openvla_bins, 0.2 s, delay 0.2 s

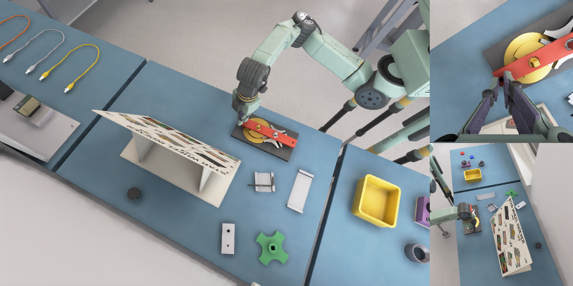R 101 -95 823, -1 41 91, 58 75 -33, 9. Base. Camera 776, 2 -40 -92

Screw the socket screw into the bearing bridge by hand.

128 128 129 128 140 156 13 128 128 128
